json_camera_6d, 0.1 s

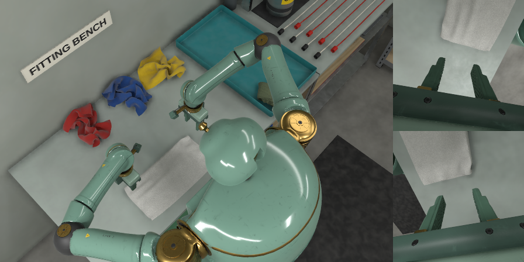R -14 -32 1614, -2 49 87, -72 -61 33, 48. L -246 183 1485, -2 48 88, 73 61 -32, 46. Base. Camera 2330, 1 -49 -87
{"right": {"position": [-0.014, -0.032, 1.614], "rotation": [-0.690, 0.625, -0.364, -0.724, -0.609, 0.326], "gripper": 0.048}, "left": {"position": [-0.246, 0.183, 1.485], "rotation": [0.684, -0.632, 0.363, 0.729, 0.606, -0.318], "gripper": 0.046}, "base": [0.000, 0.000, 0.000]}

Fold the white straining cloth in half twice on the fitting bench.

{"right": {"position": [0.007, -0.032, 1.587], "rotation": [-0.690, 0.629, -0.357, -0.724, -0.604, 0.334], "gripper": 0.050}, "left": {"position": [-0.230, 0.188, 1.457], "rotation": [0.685, -0.629, 0.367, 0.728, 0.601, -0.329], "gripper": 0.046}, "base": [0.000, 0.000, 0.000]}
